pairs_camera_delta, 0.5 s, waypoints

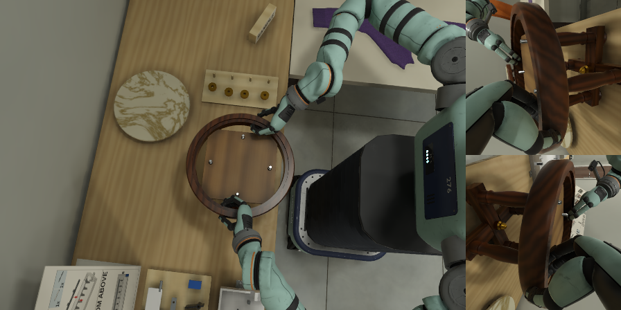R 69 -91 908, -67 -4 74, -34 91 -25, 22, tips 13 23 104, 19 57 105, 3 58 106. L -21 142 847, -66 -5 75, -35 91 -24, 16, tips 13 -25 104, 16 -54 105, 5 -53 106. Base. Camera 1841, 2 -25 -97

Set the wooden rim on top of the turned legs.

R: position x=+1 y=-1 z=-1 grip=+23 thumb thumb_x=+0 thumb_y=-12 thumb_z=+0 index index_x=-1 index_y=+11 index_z=+0 middle middle_x=+0 middle_y=+11 middle_z=-1 | L: position x=+0 y=+0 z=-1 rotation rx=+0.1 ry=+0.0 rz=+0.0 grip=-15 thumb thumb_x=+3 thumb_y=-33 thumb_z=-16 index index_x=+0 index_y=+25 index_z=-12 middle middle_x=+0 middle_y=+14 middle_z=-7 | base forward=+0 left=+0 turn_left=+0.0
